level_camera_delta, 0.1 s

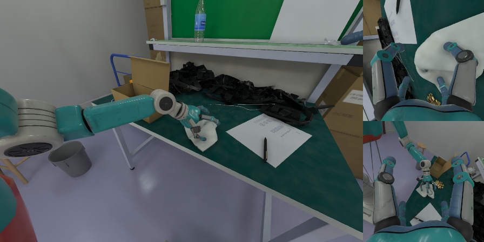R 256 -18 186, -88 35 31, 43 35 83, 126, tips 0 -73 123, 72 0 123, 0 72 123, -72 0 123. L 98 303 392, 74 62 25, -19 55 -81, 99, tips 0 57 123, 55 0 123, 0 -55 123, -55 0 123. Camera 354, 0 59 81, 100 0 0

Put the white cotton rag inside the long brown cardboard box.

R500500500 L501508500500500500484t500494500i488500500m500512500r512500500
